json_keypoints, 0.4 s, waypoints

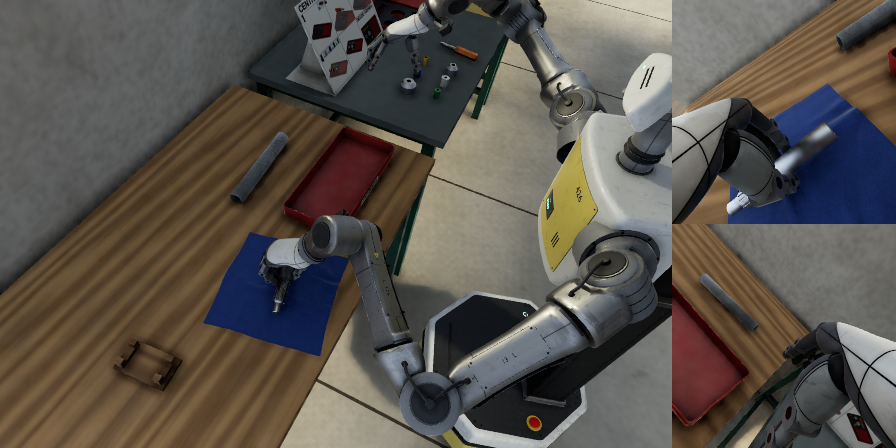R 539 -378 1068, 0 0 -100, 100 0 0, 104, tips 9 -10 133, 25 112 135, 7 113 135, -11 113 131. L 702 186 872, 0 0 -100, -100 6 0, 21, tips 16 -33 134, 24 -70 135, 6 -70 135, -12 -69 132. Base. Camera 534 756 1803, 7 -62 -78, -98 -17 5
{"right": {"points": [539.5, -378.4, 1188.4, 477.3, -378.2, 1068.5, 601.0, -378.2, 1068.2], "thumb": [8.8, -9.9, 133.1], "index": [24.9, 112.2, 134.9], "middle": [6.5, 112.7, 135.3], "ring": [-11.4, 113.1, 131.4]}, "left": {"points": [702.0, 186.3, 991.9, 681.8, 187.4, 871.9, 722.5, 184.8, 871.9], "thumb": [15.7, -32.7, 133.7], "index": [23.9, -69.6, 135.1], "middle": [5.7, -69.9, 134.7], "ring": [-12.0, -69.3, 131.6]}, "base": [0.0, 0.0, 0.000]}

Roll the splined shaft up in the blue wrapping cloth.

{"right": {"points": [539.0, -378.6, 1188.4, 477.0, -378.4, 1068.6, 600.7, -378.4, 1068.3]}, "left": {"points": [700.2, 184.9, 967.5, 687.2, 185.6, 847.5, 713.4, 184.0, 847.5], "thumb": [15.7, -65.7, 119.7], "index": [22.3, -50.8, 128.6], "middle": [5.6, -59.9, 130.7], "ring": [-11.7, -64.0, 130.0]}}
